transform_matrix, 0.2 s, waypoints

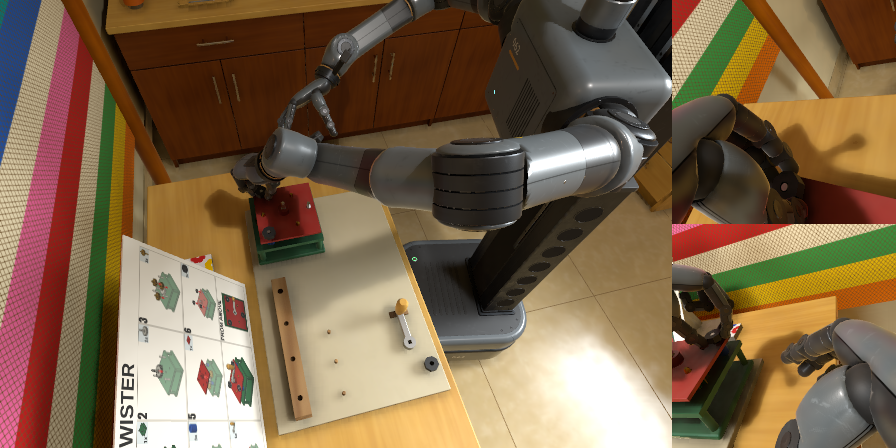R 526 -115 115, -9 80 -60, 100 9 -3, 96, tips 17 -13 122, 29 106 123, 6 107 125, -18 107 121. L 631 55 115, -1 0 -100, -83 56 1, 19, tips 17 -29 124, 25 -64 124, 6 -64 125, -14 -43 57. Base. Camera 508 615 827, -4 -55 -84, -100 4 2
right matrix: -0.031 0.995 -0.090 0.526 0.598 0.091 0.796 -0.115 0.801 -0.029 -0.599 0.115; gripper: 0.096; thumb: 0.017 -0.013 0.122; index: 0.029 0.106 0.123; middle: 0.006 0.107 0.125; ring: -0.018 0.107 0.121
left matrix: -0.564 -0.825 -0.006 0.631 -0.826 0.564 0.004 0.055 0.000 0.008 -1.000 0.115; gripper: 0.019; thumb: 0.017 -0.029 0.124; index: 0.025 -0.064 0.124; middle: 0.006 -0.064 0.125; ring: -0.014 -0.043 0.057
base: 0.000 0.000 0.000

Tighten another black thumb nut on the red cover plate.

right matrix: -0.031 0.995 -0.090 0.526 0.598 0.091 0.796 -0.115 0.801 -0.029 -0.598 0.116
left matrix: -0.714 -0.700 -0.001 0.633 -0.700 0.714 0.003 0.056 -0.001 0.003 -1.000 0.115; gripper: 0.004; thumb: 0.018 -0.043 0.120; index: 0.024 -0.055 0.122; middle: 0.006 -0.058 0.122; ring: -0.013 -0.043 0.057
